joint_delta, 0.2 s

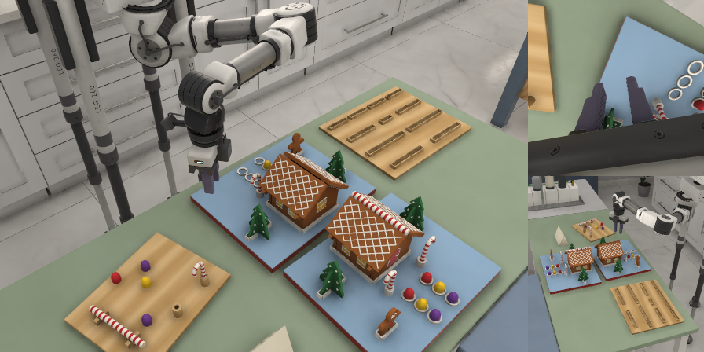R joints -45 100 82 121 77 92 65, 627 -116 105, -1 1 -100, -62 79 1, 27. Torso joints 561. Base. Camera 1234 -487 781, -56 47 -68, 65 76 0

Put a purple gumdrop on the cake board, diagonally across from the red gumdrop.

R609512529442507478374500 B500500500
